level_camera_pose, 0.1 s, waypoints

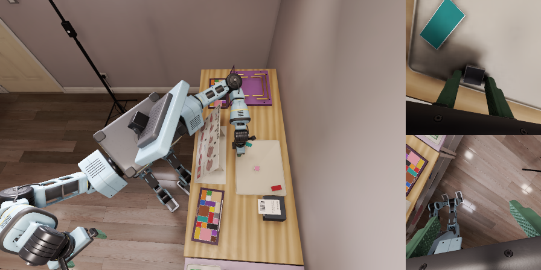R -438 780 42, 0 100 0, -73 0 -69, 110. L 134 1289 624, 0 100 0, 6 0 -100, 38. Base. Camera 1310, -6 86 51, 100 7 0
R391695261500600500427500431110 L533822406500600500506500400038 B500500500

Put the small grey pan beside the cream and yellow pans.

R391695260 L534822406500600500506500400024 B500500499
